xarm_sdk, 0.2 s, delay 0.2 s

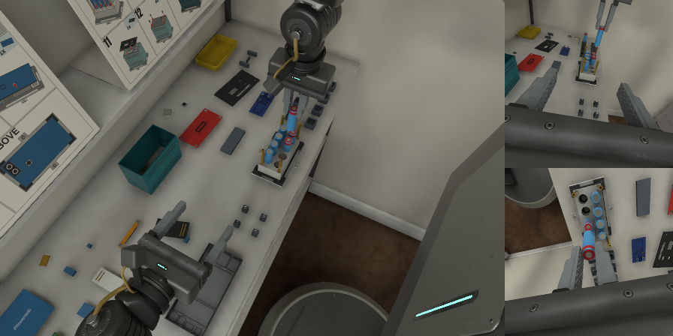R 419 -237 1036, 0 0 -100, 99 13 0, 17. L 420 60 1037, 9 -97 -20, -100 -10 0, 82. Base. Camera 239 205 1585, 27 -43 -86, -83 -56 2
right.set_servo_cartesian([419.2, -237.1, 1036.1, -179.9, 0.1, 97.2])
right.set_gripper_position(132)
left.set_servo_cartesian([420.4, 60.3, 1037.0, 179.4, -78.4, -83.9])
left.set_gripper_position(633)
base.move(0.0, 0.0, 0.0)

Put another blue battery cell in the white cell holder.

right.set_servo_cartesian([417.3, -213.7, 991.6, -180.0, -0.1, 97.3])
right.set_gripper_position(70)
left.set_servo_cartesian([420.2, 60.0, 1036.9, 179.4, -78.3, -83.8])
base.move(-0.1, 0.0, 0.0)
